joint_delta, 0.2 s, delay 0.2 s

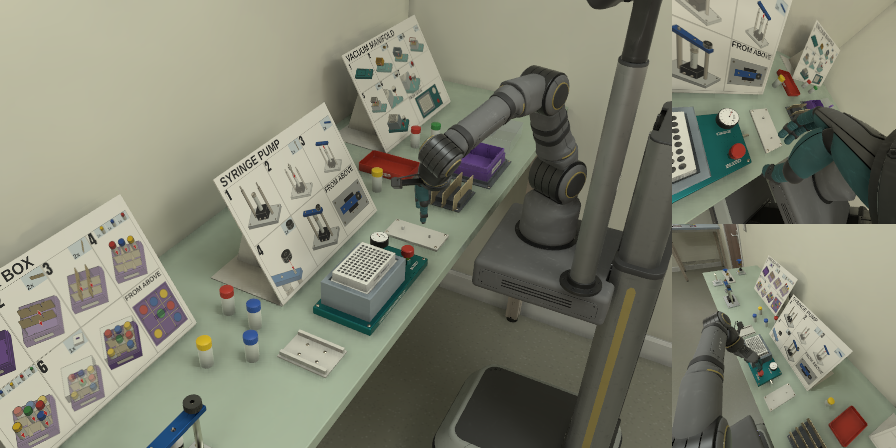R joints -64 18 8 85 -29 104 134, 260 312 168, 0 0 -100, 48 -88 0, 42, tips 12 12 104, 18 67 105, 4 67 106. Torso joints 530. Base. Camera -202 1471 974, 41 -72 -56, -87 -50 -1

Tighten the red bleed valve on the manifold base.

done
